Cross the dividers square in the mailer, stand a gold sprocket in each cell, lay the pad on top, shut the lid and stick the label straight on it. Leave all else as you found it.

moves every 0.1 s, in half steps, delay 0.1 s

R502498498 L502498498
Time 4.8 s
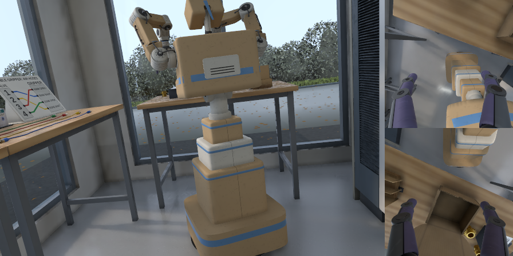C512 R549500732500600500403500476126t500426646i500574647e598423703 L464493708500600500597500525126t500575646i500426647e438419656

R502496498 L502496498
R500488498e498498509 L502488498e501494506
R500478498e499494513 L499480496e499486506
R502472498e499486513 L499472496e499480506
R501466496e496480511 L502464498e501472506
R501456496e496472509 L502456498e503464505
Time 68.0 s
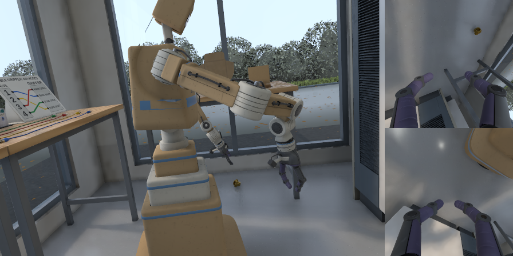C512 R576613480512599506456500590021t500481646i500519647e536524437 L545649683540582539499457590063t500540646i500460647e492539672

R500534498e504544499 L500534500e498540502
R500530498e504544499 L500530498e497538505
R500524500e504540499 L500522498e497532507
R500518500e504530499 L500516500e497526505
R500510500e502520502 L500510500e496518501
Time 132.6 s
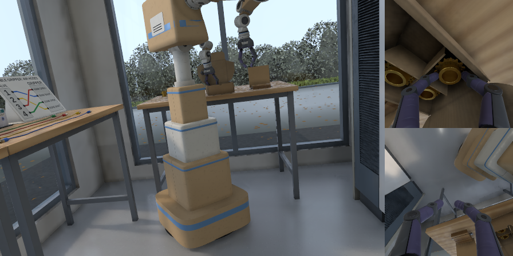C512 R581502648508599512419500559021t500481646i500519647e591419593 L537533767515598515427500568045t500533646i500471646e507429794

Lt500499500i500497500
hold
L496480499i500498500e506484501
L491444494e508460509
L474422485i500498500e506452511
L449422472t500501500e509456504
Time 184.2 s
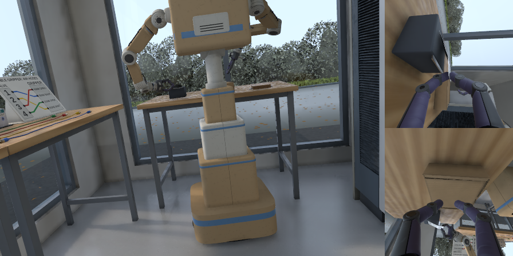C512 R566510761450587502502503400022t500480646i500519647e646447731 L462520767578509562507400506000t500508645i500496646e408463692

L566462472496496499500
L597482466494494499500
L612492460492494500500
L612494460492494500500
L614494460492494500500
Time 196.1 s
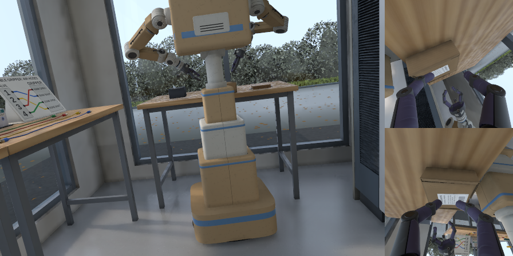C512 R572509749450587499507502400026t500478646i500521646e653447725 L513513750573563526497464593060t500539646i500462647e411456711

R423524483500496500500t500503499i500496499 L562524485458500494500
R429526484500496500500t500499501i500501501 L557532488466498495500
R442532485t500500501 L543540491479498498500
R457536490502498502500 L524542495
R472538494 L510532498500500500500
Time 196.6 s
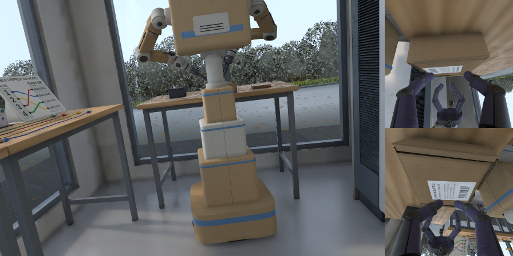C512 R553516745450587497511502401021t500480646i500518646e638455733 L528520747577564506495496600060t500539646i500462647e426462720

R481536496 L504520499
R491526498 L500508500
R500512498 L498506498
R502504500
hold
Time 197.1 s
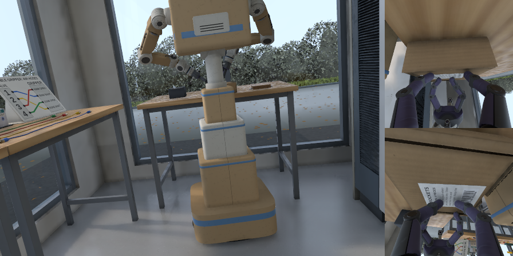C512 R547525744450587497511503401022t500481646i500519647e634460732 L530526747577564505495497600060t500538646i500462646e428465720

R502502498
Rt500499500
Lt500501501
Li500500501
R502502500
R502502502
R503502504500502498500
R504502507500504498500
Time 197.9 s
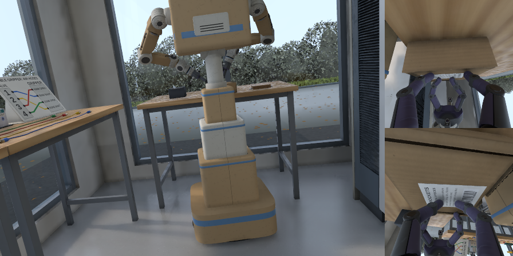C512 R547525745450586497511503401022t500481646i500520646e634460731 L530526747577563506495497600059t500538646i500462647e428465720

R506502509500504500500i500499500
R506502511502504500500i500497500
R506502511502506500500
R506502511i500496500
R508502509500504500500 Li500499501
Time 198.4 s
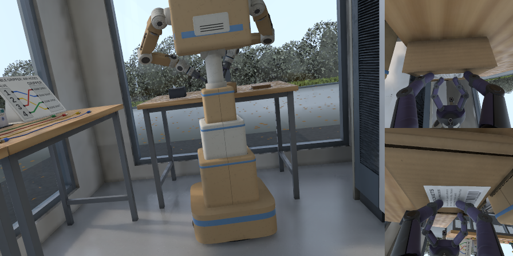C512 R548525747450586499508503400024t500481646i500521647e634460731 L530526747577563506495497600059t500538646i500462647e428465720

R508502509502504498500i500495500 Lt500502500
R506502507502504498500
Li500499500
Ri500496499
hold
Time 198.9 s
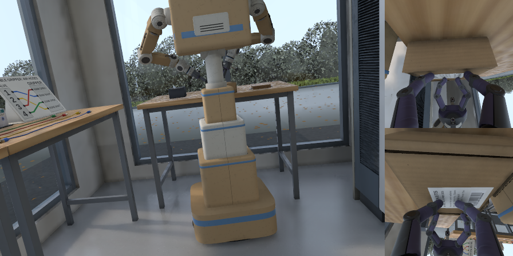C512 R549525749450587500505503400023t500480646i500520647e634459732 L530526747577563505495497600059t500538646i500462647e428465720

Lt500502500
hold
Ri500499500
Lt500502500
R498502500
R493504504i500501500 Li500499501
R484504503t500498501
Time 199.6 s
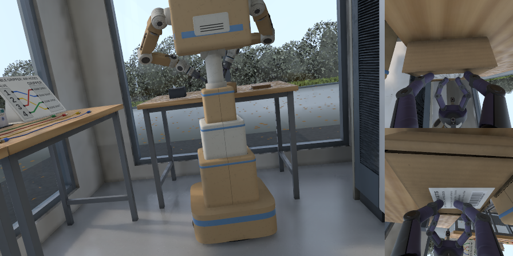C512 R549525749450587500505503400019t500482645i500517646e634459732 L530526747577564505495497600060t500538646i500462646e428465720

R476504501
R473504495i500502501
R475504489t500496502
R483504477t500496502i500503502
R493506467t500496502
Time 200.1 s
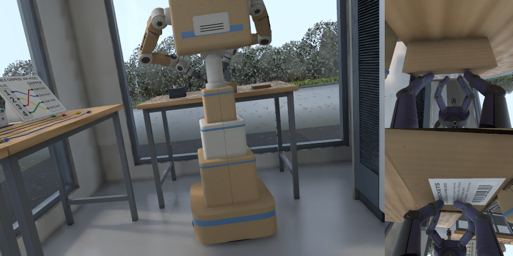C512 R543525750450587501504504400019t500482645i500517646e629460733 L530526747577564505495498600060t500538646i500462647e428465720

R500506459i500503501
R504508452t500501500
R509508453t500504499 Li500498501
R511508455t500505499 Lt500502501
R515508466t500506499
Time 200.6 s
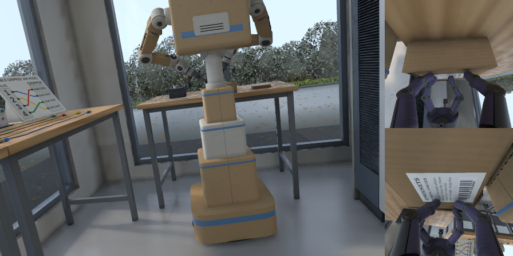C512 R543525741450586502504505400027t500475647i500519647e631463731 L530526747577563505495498600060t500538646i500462647e428465720

R524508479t500506499i500503501
R531506490t500506499
R534506497t500504499 Lt500503500
R535506499
R535506501
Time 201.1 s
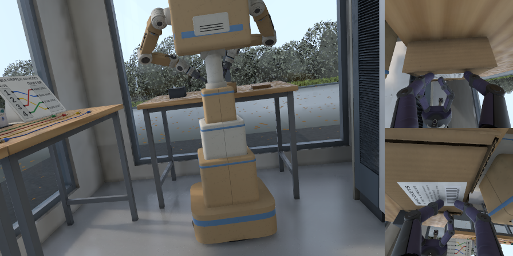C512 R548525737449586501505504400020t500483646i500519646e636463728 L530526747577563505495497600060t500538646i500462647e428465720

R528506506t500499500 Li500498500
R521504514
R513504524t500498500i500503501
R505504534t500498500i500501501 Lt500502500
R502506540
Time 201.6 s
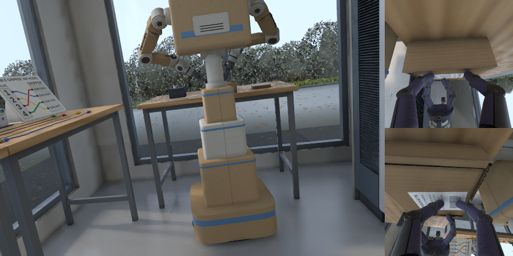C512 R553525739449586500505503400025t500482646i500524647e640461727 L530526747577564505495497600060t500539646i500462646e428465720

R499506543i500493500
R498506539i500490499 Li500497501
R497506535i500482498
R499506525i500478497
R501508514i500475496 Lt500501501
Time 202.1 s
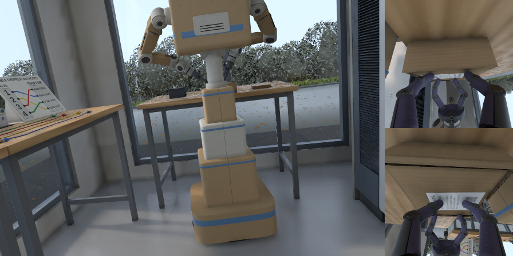C512 R552525748450586498505501400038t500481646i500535649e637458730 L530526747577564505495497600060t500539646i500462646e428465720

Ri500475495
R501508506i500474494 L500506498
Ri500474493
Ri500481494 Lt500502500
Rt500497502i500501500 L500506498
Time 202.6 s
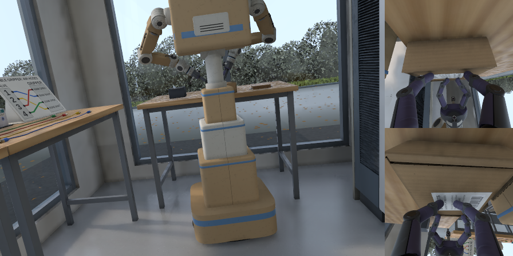C512 R552525750450586499505502400011t500483645i500511645e636459731 L530526747577563506495497600060t500538646i500461647e428465720

R504502497t500495502i500512503 L498506500500502502500
R500502500500502500500i500513504 L495506505
R495504507500506500500t500494503i500509503 L490506510500504502500i500499500
R492504510500508498500t500493503 L483506516500506502500
R486504513500508498500t500493503i500504502 L478506521501508504500t500501500
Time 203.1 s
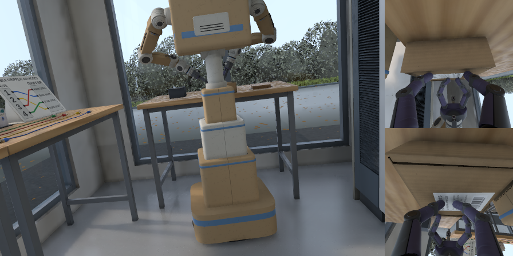C512 R551525751449586501503503400016t500484645i500516645e636459731 L530526748577563504497498600063t500538646i500459647e428464721

R481504516500508500500t500492502i500504501 L477506525501508504500t500496499i500508499
R477504517500510500500t500492502i500503501 L475506528500508502500t500491499i500515498
R477506519500512500500t500495502i500501501 L472506530502510502500t500490498i500520497
R477506519500510500500i500500501 L473506528503510504500t500494499i500517498
R479506517500510500500 L475506528503508504500t500501500i500511499
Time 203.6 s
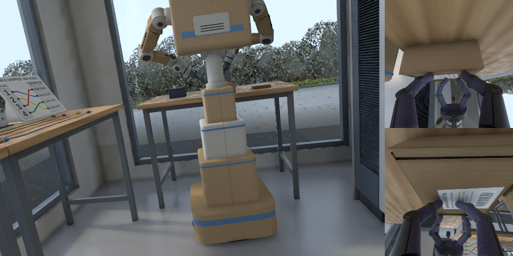C512 R548525755450586504496503400025t500480646i500521646e632459733 L526526753578563498504498600054t500532645i500462646e429460725

R482506514500510500500t500496501i500499501 L479506525502508502500t500510502i500495502
R484506511500508498500 L482506520502508502500t500511502i500493502
R488506509i500498501 L485506515t500510501i500493501
R489506506502504500500t500497501 L486508509503504504500t500507500
Rt500499500i500495500 L487508505t500503500
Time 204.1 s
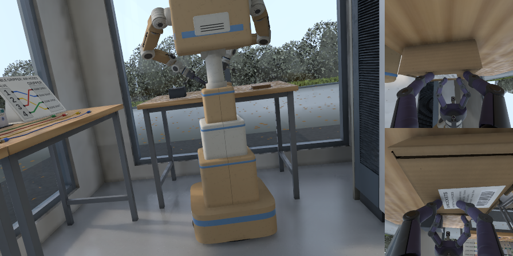C512 R544525759451587508489502401028t500478647i500523647e628460734 L522526760577563492512498599060t500538646i500461647e432457729

R495506503t500501500 Lt500499500i500500501
Ri500494500 Li500501500
Rt500502500i500493500 Lt500497500
R496502501t500495499i500499500 L487504499i500502500
R500480500t500480499i500513500 L485484497
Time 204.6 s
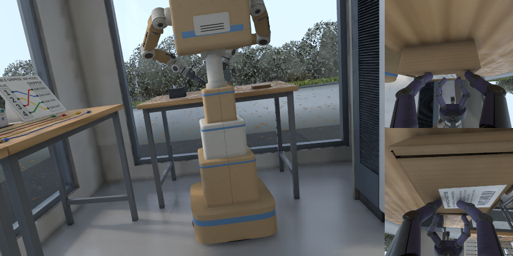C512 R543525759450586508488503401029t500478647i500523647e627460734 L521526760577563491512499599064t500540646i500459647e433457730

R512456498t500482499i500517499 L479460498i500502500
R544442485t500490499i500514499 L464438495505502503500
R576446472t500499500i500506499 L447434489503500505500
R595452466 L432432487502500508500
R601454467 L424434489500502508500
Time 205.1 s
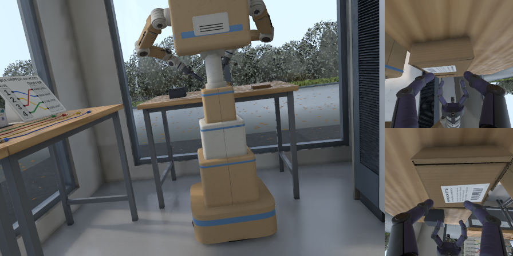C512 R549516758451587510487504401061t500461646i500538647e636455733 L515517760575565493512497599060t500538646i500462647e423451727

R600456469 L421438492500502508500
R600458469 L427444493501500506500
R597458468 L454464495501500504500
R588462470 L483484497
R557476480498498500500
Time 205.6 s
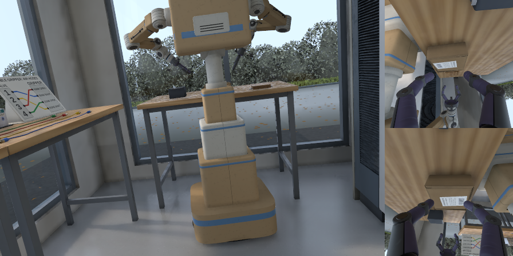C512 R578504749451587510487504401060t500461646i500538646e660444719 L495501758571571494512496599060t500538646i500462647e411439721

R525488493
L500498498
hold
hold
R499498496
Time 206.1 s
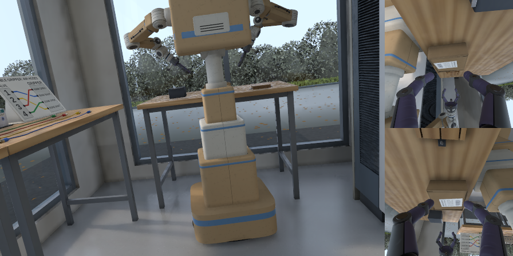C512 R586500747451586509488503401060t500461646i500538646e666440713 L494501758570571493512497599060t500538646i500462647e411439721

hold
hold
hold
hold
hold
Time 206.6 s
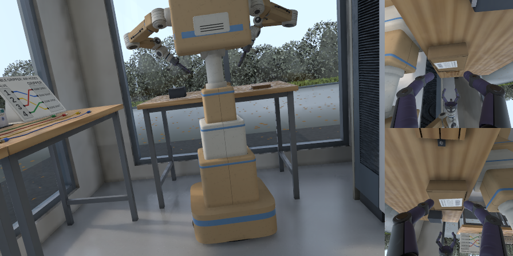C512 R586501747451586509488503401060t500461646i500538646e666440713 L494501758570571493512497599060t500538646i500462647e411439721

hold
hold
hold
hold
hold
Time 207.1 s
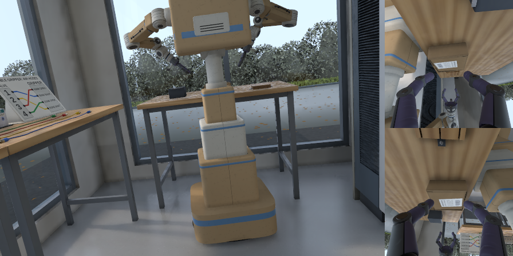C512 R586501747451586509488503401060t500461646i500538646e666440713 L494501758570571493512497599060t500538646i500462647e411439721

done
